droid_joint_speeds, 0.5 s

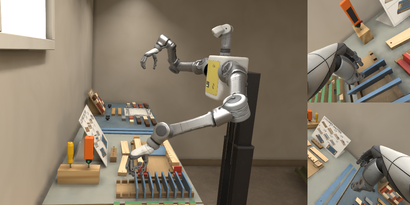R joints 40 77 -2 139 83 -96 50, 503 -321 1366, 0 0 -100, 98 21 0, 62, tips 12 12 134, 25 90 136, 6 89 136, -11 90 131. L joints 24 67 -48 86 51 -34 33, 635 533 929, -2 -1 -100, -100 2 2, 20, tips 15 -32 135, 26 -69 136, 7 -69 135, -11 -43 71. Torso joints 906. Base. Camera 748 1664 1475, -14 -97 -18, -99 14 6

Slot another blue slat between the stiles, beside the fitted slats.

[0.00, 0.00, 0.00, 0.00, 0.00, 0.00, 0.00, 0.40, 0.000, 0.000, 0.000, 0.000, 0.000, 0.000, 0.000, 0.000, 0.000, 0.000, 0.000, 0.000, -0.01, -0.03, 0.00, -0.05, -0.03, 0.03, 0.03, 0.80, 0.000, 0.000, 0.000, 0.000, 0.000, 0.000, 0.000, 0.000, 0.000, 0.000, 0.000, 0.000, 0.000, 0.000, 0.000, 0.000]
